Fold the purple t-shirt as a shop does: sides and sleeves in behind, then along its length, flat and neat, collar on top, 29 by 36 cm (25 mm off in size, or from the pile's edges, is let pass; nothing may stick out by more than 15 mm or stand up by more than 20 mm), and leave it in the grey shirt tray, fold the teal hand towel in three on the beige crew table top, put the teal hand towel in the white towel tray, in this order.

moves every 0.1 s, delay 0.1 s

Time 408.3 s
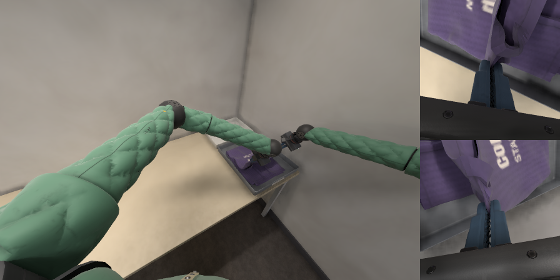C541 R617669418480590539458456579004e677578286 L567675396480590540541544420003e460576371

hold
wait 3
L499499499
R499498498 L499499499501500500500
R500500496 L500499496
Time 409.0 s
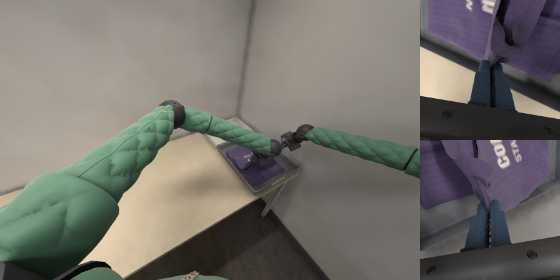C541 R617669418480590539458456579004e677578286 L567675396480590540541544420003e460576371

R502503493 L502501492
R505507489501500500500 L505503488
R507511486 L506506484501500501500
R507514485501500501500 L507507482
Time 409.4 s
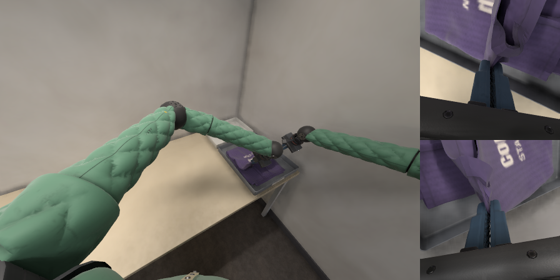C541 R619670416480590540458455579004e678579284 L568676393480589540541545421003e462577371

R506515485501500501500 L506508482502500501500
R506516486502500501500e500507497 L505511484
R505518487 L505514485
R504519488 L506516486501500500500e518514493
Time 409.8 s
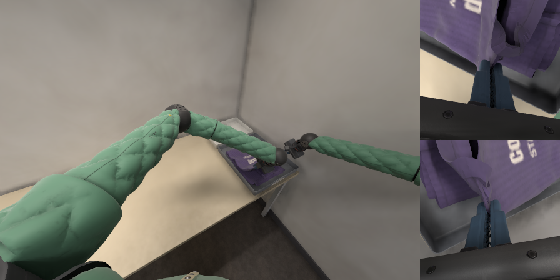C541 R622678411479589541459454579004e680581279 L571680387479588542541547422003e466581370

R504521488501500500500 L505518487e518515493
R504520489 L505519488501500500500
R504520489 L504520488
R503519491 L504518490
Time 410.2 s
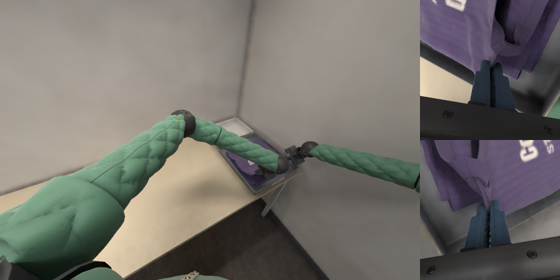C541 R624687406478588542459452578004e681583277 L574688382479588543541548422003e471586368

R503520492 L502517493
R502519494 L501517494
R501518494 L501517494
R500514495 L501513496e514512493
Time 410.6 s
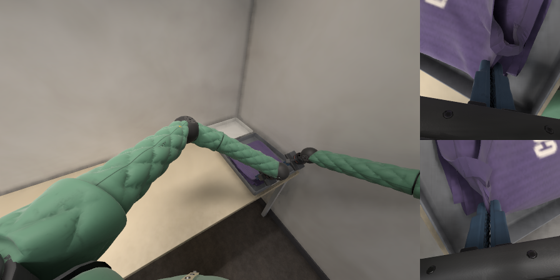C541 R626696404478588542459452578004e680587276 L575696379479588543541548422003e473592366

R500509496 L501508497
R500504497 L500504497
hold
hold
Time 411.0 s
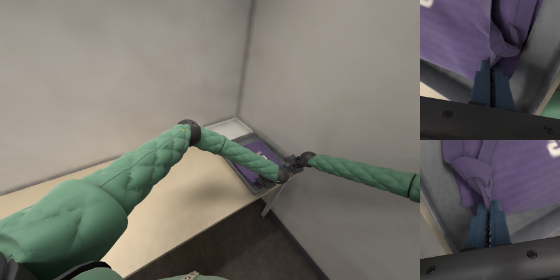C541 R626701402478588542459452578004e679589276 L576701377479588543541548422003e475594364

hold
hold
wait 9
R497494501 L498494501
R496490504 L497490503499500500500
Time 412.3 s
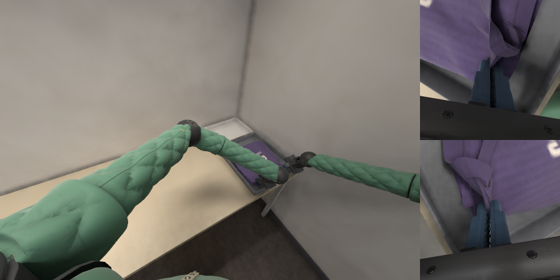C541 R626701402478588542459452578004e680589276 L576701377479588543541548422003e475595364

R494483508498500499500 L495483507498500499500
R492479511 L494479509498500499500
R490474515498500499500 L492476512498500499500
R491474515497500498500e491494521 L492474513498500499500e492488505
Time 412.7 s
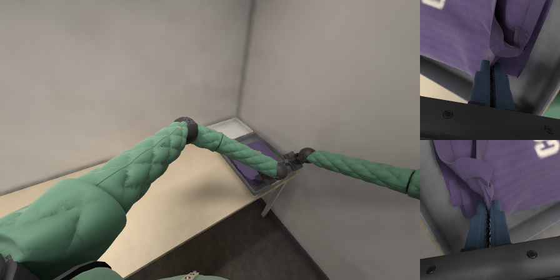C541 R625696406479589541459454579004e679588278 L575696380480589541541546421003e471592366

R491474515497500498500e490493522 L491474514498500498500e491487506
R490473516498500498500e490494522 L491474515498500499500e491488505
R489472518498500499500 L489473518497500499500e489488505
R488471520497500499500 L489471519497500499500
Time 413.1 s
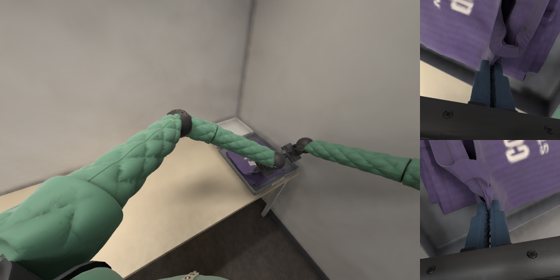C541 R621685412481591538458458580004e677583284 L572686386481590538542543420003e465584369

R486468522497500498500 L487468522497500498500
R485468523497500498500 L486469522
R486468523498500498500 L485468524498500499500
R485467525498500498500e480492531 L485466525497500499500e487485504
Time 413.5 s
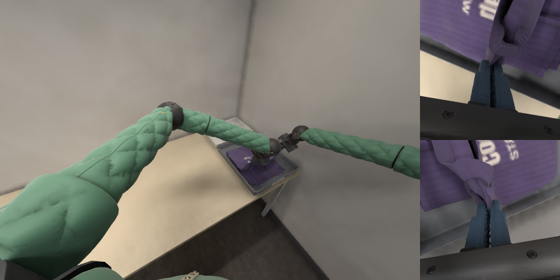C541 R617674421483593534457462582004e673579292 L567674395483592535542539418003e457577371

R486467524497500498500e479491532 L485467525497500498500e487486503
R484466525497500499500e477491534 L485466526497500498500e487487502
R485468524497500499500 L484468525e490489502
R485466524498500498500 L485467525498500499500e490490501
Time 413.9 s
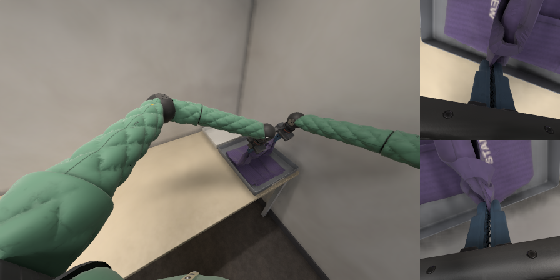C541 R611661432484594530456466583004e668574302 L562661405485594531543534416003e449570373

R486466523498500498500 L486467523497500499500e493491501
R486464524498500498500 L486465523497500498500e494489501
R486464523497500498500 L485464523498500498500
R485460525497500498500 L485461524498500498500
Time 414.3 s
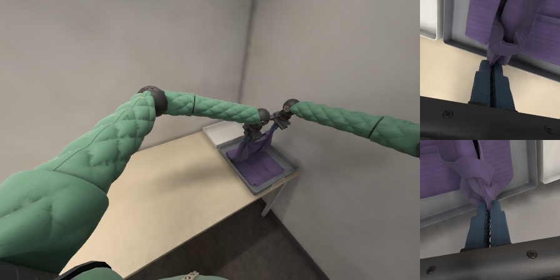C541 R606648442486595527455470584004e661569311 L556648416487595527543530415003e443563373

R486465523 L486465522497500499500
R486468523498500499500 L486468522
R487476521 L487476522499500499500
R485482521499500499500 L488482522499500499500
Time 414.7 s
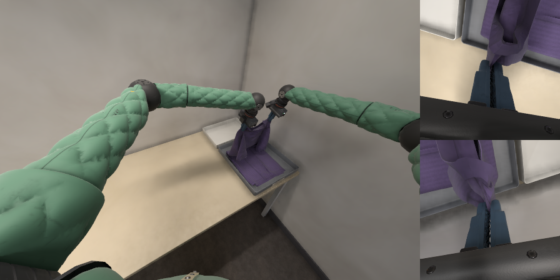C541 R601634452488597523455474585004e653564320 L551634426489597524544526414003e438557373

R486491521 L488491522e507501500
R485495522 L488495523
R485498521 L488498523
R485498519 L489498522
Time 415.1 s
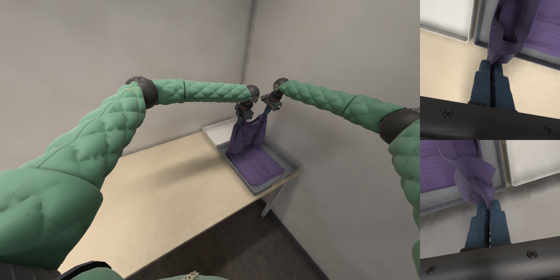C541 R596630461488597522455475586004e643563328 L547630435489597522544525414003e436555373

R488497515e467505522 L491498517
R492497510 L493498511
L496498504
R498498499
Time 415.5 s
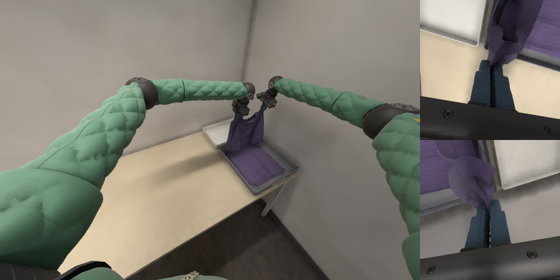C541 R591630468488597522455475586004e636562333 L544630443489597522544525414003e436556373

hold
hold
hold
hold
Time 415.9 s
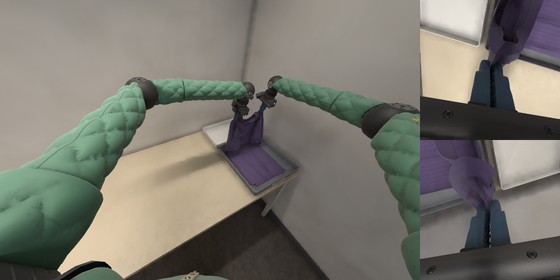C541 R591630468488597522455475586004e635562334 L543630443489597523544525414003e436556373

hold
hold
hold
hold
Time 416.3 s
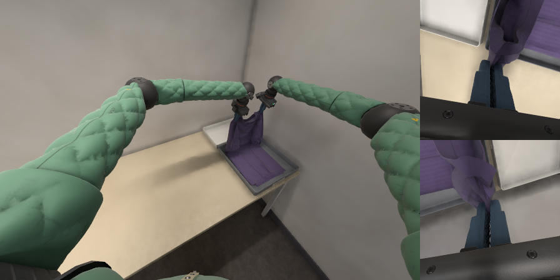C541 R591630468488597522455475586004e635562334 L543630443489597523544525414003e436556373

hold
hold
hold
hold
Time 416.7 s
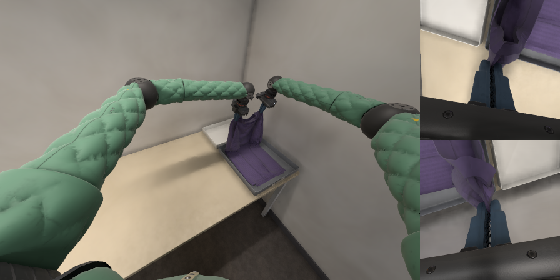C541 R591630468488597522455475586004e635562334 L543630443489597523544525414003e436556373

hold
hold
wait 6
R497494502501500500500 L497494502501500501500
R496489506503500501500 L495489505503500501500
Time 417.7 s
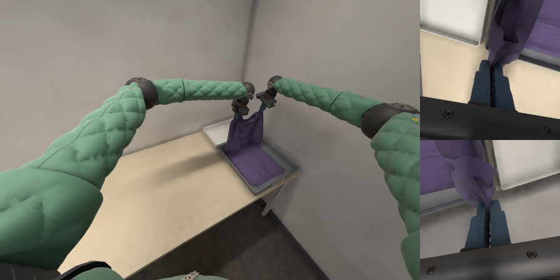C541 R591630468488597522455475586004e635562334 L543630443489597523544525414003e436556373

R493484511505500502500 L492484510505500502500
R491482514507500503500 L489483514507500503500e510493500
R488482518508500504500 L488483517508500504500
R489485519508500504500 L488485518508500504500
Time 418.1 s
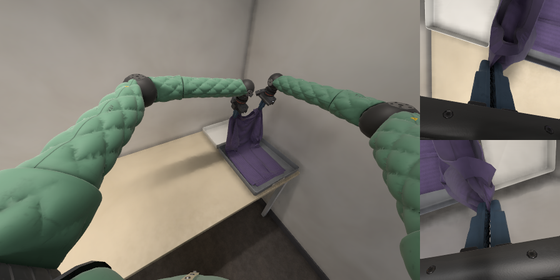C541 R589625473486595528455469584004e634562334 L541625447486595529543532416003e436552373

R489493519508500504500 L487493518507499504500
R489498520508500504500 L487499519508499504500
R488502521508500504500 L487503521508500504500
R487503521508500504500e469514516 L486504521508500504500
